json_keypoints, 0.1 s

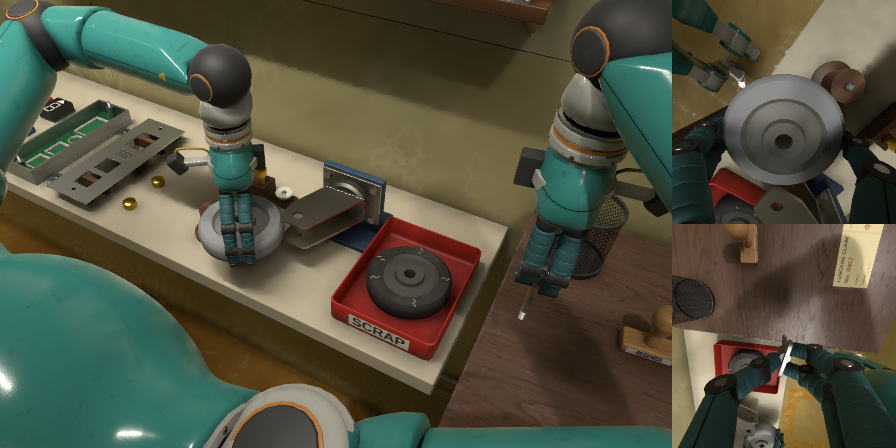R 391 -318 227, 1 1 -100, -98 -21 -1, 2, tips 0 -11 145, 12 12 146, -12 4 145. L 402 79 83, 0 0 -100, 80 60 0, 117, tips 0 67 146, 12 -67 147, -12 -67 147. Base. Camera -20 -330 624, 63 37 -69, 52 -86 1
{"right": {"points": [390.3, -319.2, 346.5, 402.3, -316.1, 226.6, 380.6, -320.8, 226.4], "thumb": [0.0, -11.3, 144.9], "index": [11.5, 12.2, 146.1], "middle": [-11.5, 3.8, 145.2]}, "left": {"points": [402.3, 79.3, 202.8, 456.7, 120.3, 82.6, 347.3, 38.0, 83.0], "thumb": [0.0, 67.2, 146.2], "index": [11.5, -66.7, 146.8], "middle": [-11.5, -66.7, 146.9]}, "base": [0.0, 0.0, 0.000]}

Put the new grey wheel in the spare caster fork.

{"right": {"points": [390.1, -319.3, 346.7, 401.1, -316.3, 226.9, 381.6, -320.6, 226.6], "thumb": [0.0, 3.4, 138.0], "index": [11.5, -0.4, 140.5], "middle": [-11.5, -6.0, 140.5]}, "left": {"points": [410.4, 66.8, 203.8, 459.4, 103.6, 83.9, 361.7, 30.0, 83.7], "thumb": [0.0, 29.6, 148.0], "index": [11.5, -37.4, 149.9], "middle": [-11.5, -37.5, 150.0]}, "base": [0.1, 0.0, 0.000]}
